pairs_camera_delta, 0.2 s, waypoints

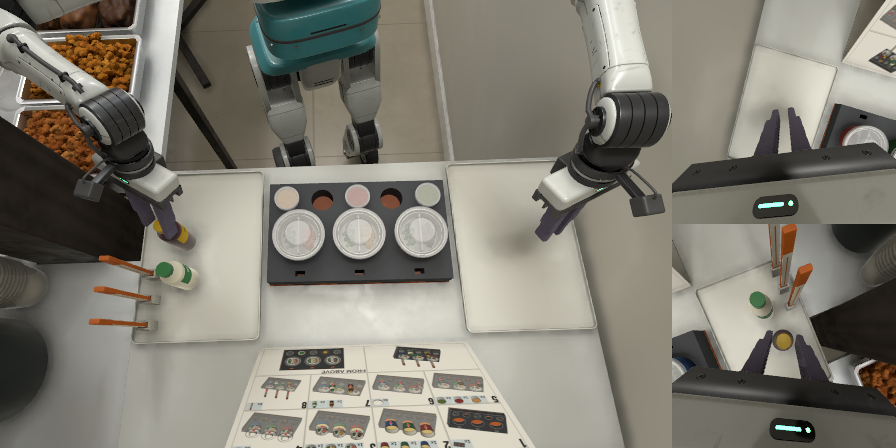R -337 2 712, -15 56 81, -88 -46 16, 42. L 378 10 659, 13 51 85, -90 43 -12, 16. Camera 807, -2 -30 -96

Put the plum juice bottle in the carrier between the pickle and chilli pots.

R: position x=+0 y=+0 z=+0 rotation rx=-0.1 ry=+0.0 rz=+0.0 grip=-24 | L: position x=+0 y=+0 z=+0
